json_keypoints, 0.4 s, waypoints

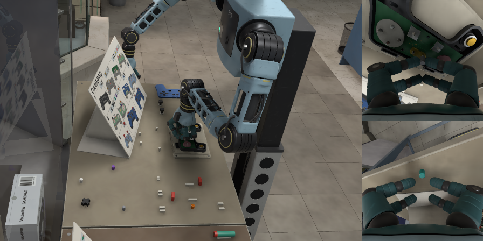R 425 -363 15, 9 23 -97, -94 33 0, 22, tips 19 -19 109, 19 19 109, -19 19 109, -19 -19 109. L 224 21 27, 9 5 -99, -50 87 0, 6, tips 19 11 108, 19 -11 109, -19 -7 107, -19 7 107. Base. Camera 520 1326 1069, -18 -79 -58, -98 13 12
{"right": {"points": [414.3, -391.2, 131.7, 444.4, -370.3, 15.5, 404.7, -356.4, 15.4], "thumb": [18.6, -19.1, 109.0], "index": [18.6, 19.2, 109.3], "middle": [-18.6, 18.7, 109.4], "ring": [-18.6, -19.3, 108.9]}, "left": {"points": [213.0, 15.1, 146.6, 217.9, 32.5, 27.3, 230.8, 9.9, 27.4], "thumb": [18.6, 10.9, 108.5], "index": [18.6, -11.4, 108.9], "middle": [-18.6, -7.5, 106.8], "ring": [-18.6, 7.5, 106.7]}, "base": [0.0, 0.0, 0.000]}

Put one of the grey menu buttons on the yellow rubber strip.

{"right": {"points": [414.3, -391.1, 131.7, 444.5, -370.3, 15.5, 404.6, -356.3, 15.4], "index": [18.6, 19.5, 109.2], "middle": [-18.6, 18.8, 109.3], "ring": [-18.6, -18.6, 109.6]}, "left": {"points": [213.7, 14.6, 144.6, 220.0, 29.3, 25.3, 229.9, 11.9, 25.4], "thumb": [18.6, 8.5, 107.2], "index": [18.6, -8.3, 107.0], "middle": [-18.6, -7.0, 106.6], "ring": [-18.6, 7.1, 106.6]}}
